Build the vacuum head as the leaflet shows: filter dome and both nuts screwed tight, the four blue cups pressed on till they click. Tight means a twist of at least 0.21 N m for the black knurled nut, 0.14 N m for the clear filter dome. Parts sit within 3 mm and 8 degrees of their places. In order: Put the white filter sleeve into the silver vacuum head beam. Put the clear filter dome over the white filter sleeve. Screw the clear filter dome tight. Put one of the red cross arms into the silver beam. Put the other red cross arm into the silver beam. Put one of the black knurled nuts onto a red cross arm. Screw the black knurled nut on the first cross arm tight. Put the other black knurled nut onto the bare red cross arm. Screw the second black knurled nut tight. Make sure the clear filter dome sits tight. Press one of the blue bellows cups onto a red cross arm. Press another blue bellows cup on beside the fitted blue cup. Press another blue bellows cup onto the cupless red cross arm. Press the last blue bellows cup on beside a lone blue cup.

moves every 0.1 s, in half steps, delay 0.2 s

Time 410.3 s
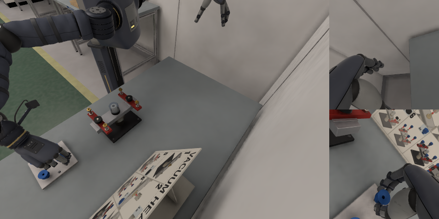C552 R413636298500600500594500467021t515527624i524562625m506562625r490543556l478542550e366567375 L553569429500600500403500523096t515512623i521394624m504394625r487393622l472396602e536540513

R500488500
R502476500500498500500
R504464500500496500500
R504454500500496500500
R502438500500494500500e502470502
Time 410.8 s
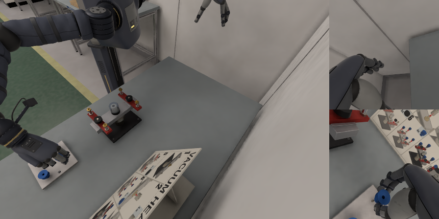C552 R414631298500600500595500468021t515527624i524562625m506562625r490543555l478542550e366565375 L553569429500600500403500523096t515512623i521394624m504394625r487393622l472396602e536540513

R502426500500492500500e504468500
R502426498500492500500e506470498
R504432500500494500500
R517442513500492500500
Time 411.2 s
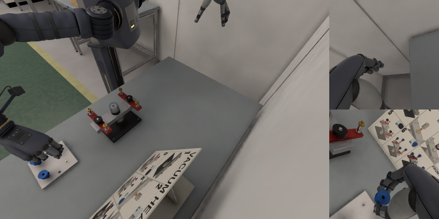C552 R414616298500600500596500473021t515527624i524562625m506562625r490543555l478542550e367559376 L553569429500600500403500523096t515512623i521394624m504394625r487393622l472396602e536540513

R530452530500488500500
R539460543502486500500
R542464547502486500500
R542466547500488500500
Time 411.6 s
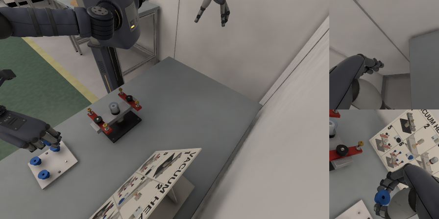C552 R420605303500600500598500481021t515527624i524562625m506562625r490543555l478542550e366554377 L553568429500600500403500523096t515512623i521394624m504394625r487393622l472396602e536540513

R542466549500488498500
R544470550500486498500e495500508
R546476548500486500500e498508500
R553486544500484500500
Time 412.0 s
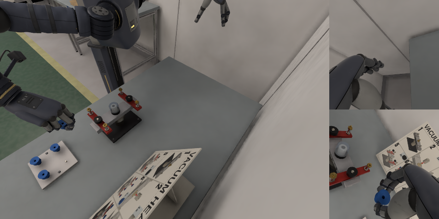C552 R430598314500600500600500491021t515527624i524562625m506562625r490543555l478542550e365552381 L553568429500600500403500523096t515512623i521394624m504394625r487393622l472396602e536540513

R557494542502482500500
R559500543502484500500
R559504543500484498500
R559502543500482498500
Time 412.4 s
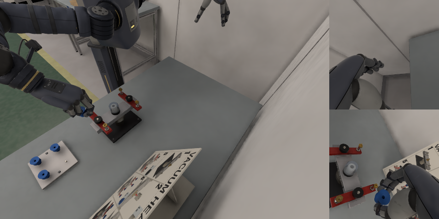C552 R442596324499600500600501503020t515527624i524562625m506562625r490543555l478542550e366552378 L553569429500600500403500523096t515512623i521394624m504394625r487393622l472396602e536540513

R559500545500482500500
R559502545500484500500
R559502543502484498500
R559498545502482498500
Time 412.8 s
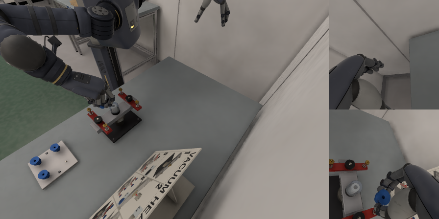C552 R455597333499600499599501516020t515527624i524562625m506562625r490543555l478542550e369552374 L553569429500600500403500523096t515512623i521394624m504394625r487393622l472396602e536540513

R559496545500482500500
R561498543500484500500
R559502543500484500500e533494466
R546510532500488500500
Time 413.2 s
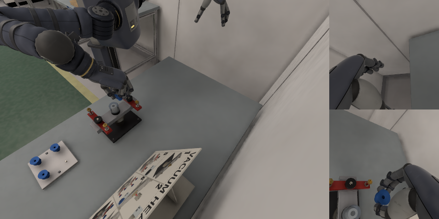C552 R468596343500600500596500529020t515527624i524562625m506562625r490543555l478542550e375552366 L553568429500600500403500523096t515512623i521394624m504394625r487393622l472396602e536540513

R531516520500494498500
R517518513500498498500
R509518511
R506512506t500514497m500494498
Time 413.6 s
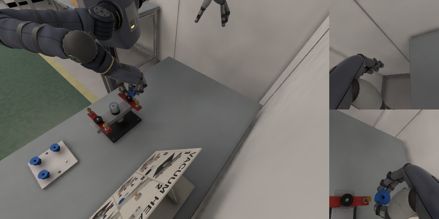C552 R476599348500600500594500535021t515527624i524562625m506562625r490543555l478542550e380551362 L553569429500600500403500523096t515512623i521394624m504394625r487393622l472396602e536540513

hold
hold
hold
R498500500
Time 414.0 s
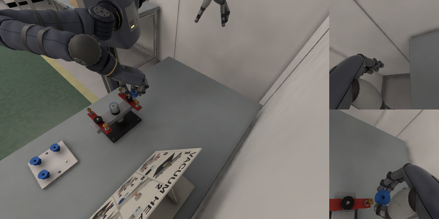C552 R477601349500600500594500535021t514527624i524562625m506563625r490543555l478542550e380551361 L553569429500600500403500523096t515512623i521394624m504394625r487393622l472396602e536540513

R498504500
R500508500
R502510502
R502510502
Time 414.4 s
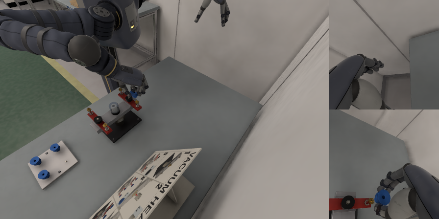C552 R477602348500600500594500535021t514527624i524562625m506563625r490543555l478542550e380552362 L553569429500600500403500523096t515512623i521394624m504394625r487393622l472396602e536540513

R500508502
R500508502
R502508502
R502506502
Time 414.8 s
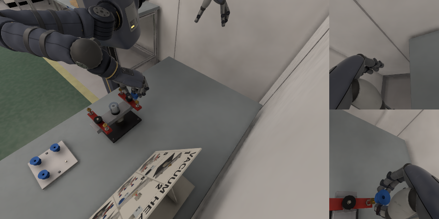C552 R477604349500600500594500535021t514527624i524562625m506563625r490543555l478542550e380552361 L553569429500600500403500523096t515512623i521394624m504394625r487393622l472396602e536540513

R502506500
hold
R500502500t502514496
R500502502
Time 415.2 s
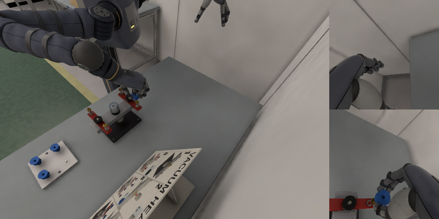C552 R477605349500600500594500535021t514527624i524562625m506563625r490543555l478542550e381552361 L553569429500600500403500523096t515512623i521394624m504394625r487393622l472396602e536540513

R500502502
hold
hold
R500500500t502517495i498491497m500492496r500500501l500500501
R498500498t503526491i497486495m499488494
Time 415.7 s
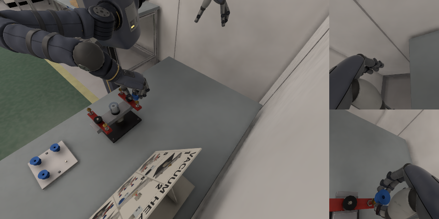C552 R477606349500600500594500535020t515527624i524562625m506563626r490543555l478542550e381552361 L553569429500600500403500523096t515512623i521394624m504394625r487393622l472396602e536540513

R496502496t503527490m499487494
R496502496t503528490i498484495m499486495
R498502498
R500502500
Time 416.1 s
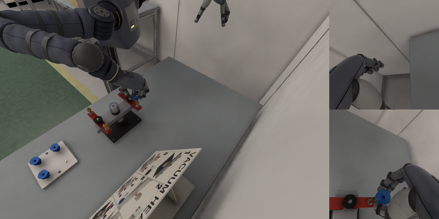C552 R477606348500600500594500535019t515528624i523562625m506562625r490543556l478542551e380552361 L553569429500600500403500523096t515512623i521394624m504394625r487393622l472396602e536540513

R502504502
hold
R500502500
R498502498
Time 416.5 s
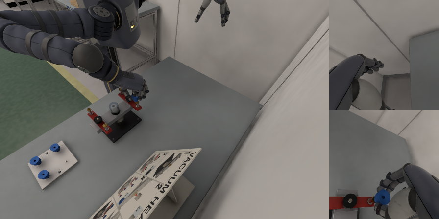C552 R477607348500600500594500535019t515527624i524561626m506562626r490543556l478542551e380552361 L553569429500600500403500523096t515512623i521394624m504394625r487393622l472396602e536540513

hold
R500502502
hold
hold
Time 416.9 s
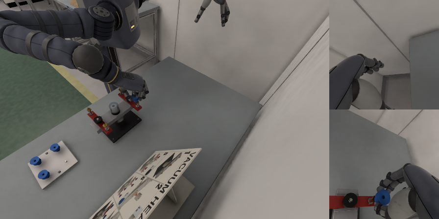C552 R477607348500600500594500535019t515527624i524561626m506561626r490543556l478542551e380552361 L553569429500600500403500523096t515512623i521394624m504394625r487393622l472396602e536540513

R500504500
hold
R500500500
hold
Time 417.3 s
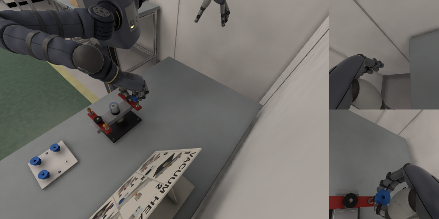C552 R477607348500600500594500535019t515527624i524561626m506561626r490543556l478542551e380552361 L553568429500600500403500523096t515512623i521394624m504394625r487393622l472396602e536540513

hold
hold
hold
hold
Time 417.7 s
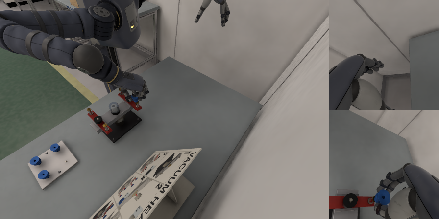C552 R477607348500600500594500535019t515527624i524561626m506561626r490543556l478542551e380552361 L553569429500600500403500523096t515512623i521394624m504394625r487393622l472396602e536540513

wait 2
R500502502
hold
R500502502
hold
R500504500
hold
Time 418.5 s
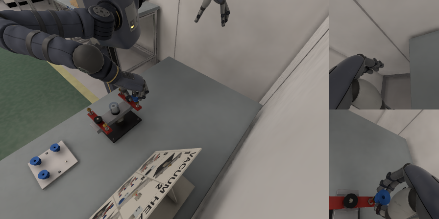C552 R477607349500600500594500535019t515527624i524561626m506561626r490543556l478542551e380552361 L553568429500600500403500523096t515512623i521394624m504394625r487393622l472396602e536540513

R498506500
R500506502
R500500500
Rt505528490i497485494m500487494r500500499
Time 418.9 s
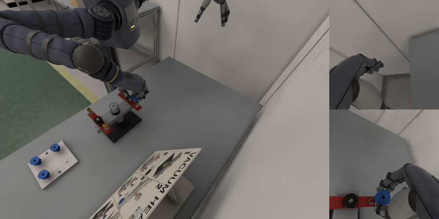C552 R477607349500600500594500535019t515527624i524561626m506561626r490543556l478542551e380552361 L553568429500600500403500523096t515512623i521394624m504394625r487393622l472396602e536540513

hold
hold
hold
hold
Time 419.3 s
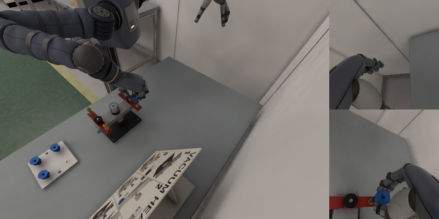C552 R477607348500600500594500535019t516527624i524561625m507561626r490543556l478542551e380552361 L553569429500600500403500523096t515512623i521394624m504394625r487393622l472396602e536540513

hold
R500504502
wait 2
R500506500
hold
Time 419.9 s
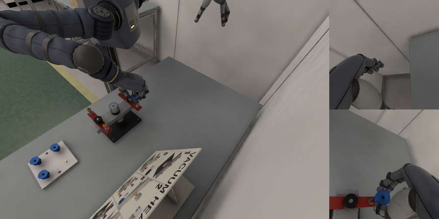C552 R477607349500600500594500535019t516527624i524561625m507561625r490543556l478542551e380552361 L553568429500600500403500523096t515512623i521394624m504394625r487393622l472396602e536540513

R500502500
hold
R498502500
R498500502
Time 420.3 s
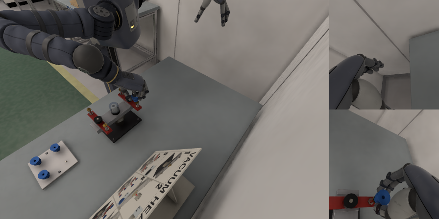C552 R477607349500600500594500535019t516527624i524561625m507561625r490543556l478542551e380552361 L553569429500600500403500523096t515512623i521394624m504394625r487393622l472396602e536540513

R498500502
R498504502
hold
R500504500t503529489
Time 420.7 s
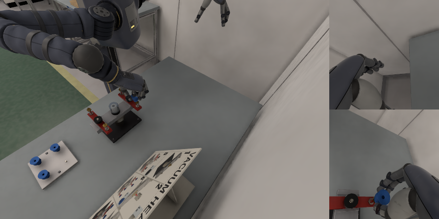C552 R477607349500600500594500535019t516527624i524561625m507561625r490543556l478542551e380552361 L553569429500600500403500523096t515512623i521394624m504394625r487393622l472396602e536540513

R500506500
R500504500
R502502502
hold
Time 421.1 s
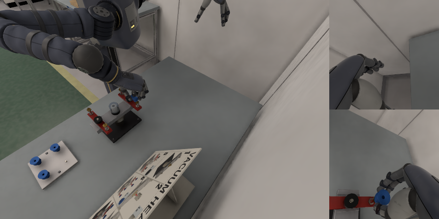C552 R477607349500600500594500535019t516527624i524561625m507561625r490543556l478542551e380552361 L553568429500600500403500523096t515512623i521394624m504394625r487393622l472396602e536540513

R504500498
hold
R504500500
R502498498
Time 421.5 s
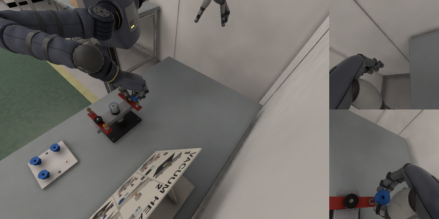C552 R477607349500600500594500535019t516527624i524561625m507561625r490543556l478542551e381552361 L553568429500600500403500523096t515512623i521394624m504394625r487393622l472396602e536540513

R498498498
R498502500
R498504502
R500506502
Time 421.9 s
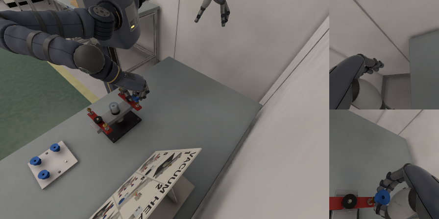C552 R477607348500600500594500535019t516527624i524561625m507561625r490543556l478542551e381552361 L553568429500600500403500523096t515512623i521394624m504394625r487393622l472396602e536540513

R500508500
R500508500
R500508500
R500510500
